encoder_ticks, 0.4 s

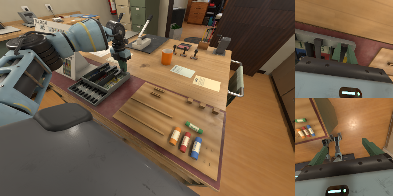R joints 25 127 36 126 137 -90 49, 322 -288 257, 0 0 -100, 0 -100 0, 110. L joints 125 56 -95 72 -87 91 16, 581 458 56, 0 0 -100, 1 -100 0, 19. Torso joints 383. Base. Head 32 49. Camera 189 41 403, 56 35 -75, 52 -85 0
2334,3491,2463,3480,3608,1029,2609,110,3473,2690,965,2869,1063,3085,2230,19,383,0,0,2048,2407,2602

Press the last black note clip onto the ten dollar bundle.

2334,3491,2463,3480,3608,1029,2609,110,3470,2689,965,2869,1062,3083,2230,0,383,0,0,2048,2406,2602
